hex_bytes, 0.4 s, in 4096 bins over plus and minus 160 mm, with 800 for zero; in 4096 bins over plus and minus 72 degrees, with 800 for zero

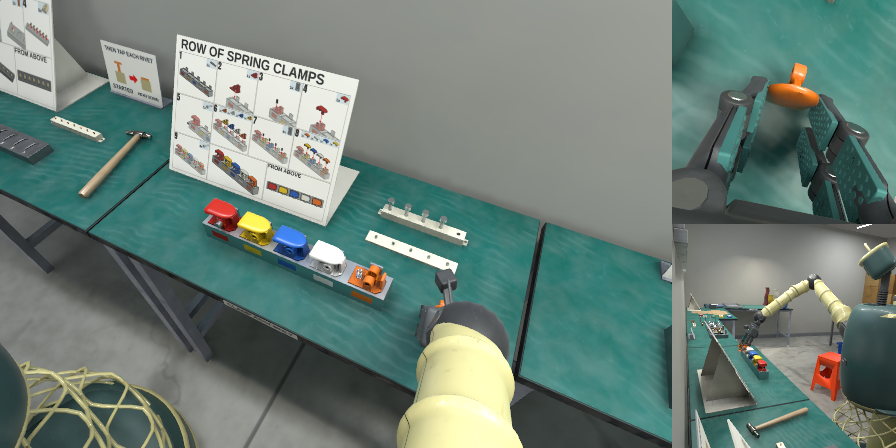R 181 605 280, 14 86 48, 96 -1 -28, 35. Base. Camera 637, 1 77 64, 100 -1 0

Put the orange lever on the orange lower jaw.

8C67CA6D17D07A3858C30800800800
